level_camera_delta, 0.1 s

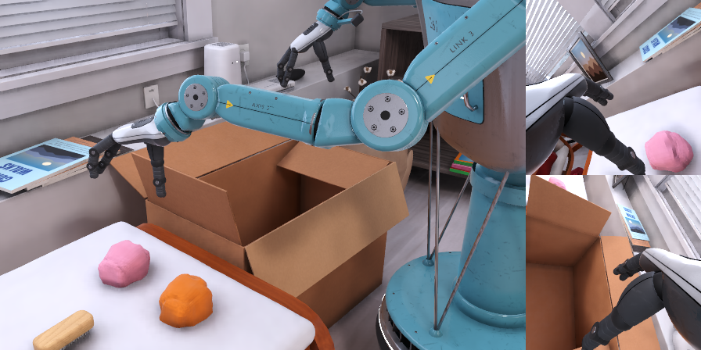R 108 323 1309, 6 100 1, -99 6 -14, 96, tips 15 -12 123, 21 106 124, 4 106 125. L -232 385 850, -26 96 6, 94 27 -20, 96, tips 15 12 123, 21 -106 124, 4 -106 125. Camera 989, 0 40 91, 100 0 0

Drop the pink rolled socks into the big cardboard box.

R499525500500500497500 L500520500500500500500
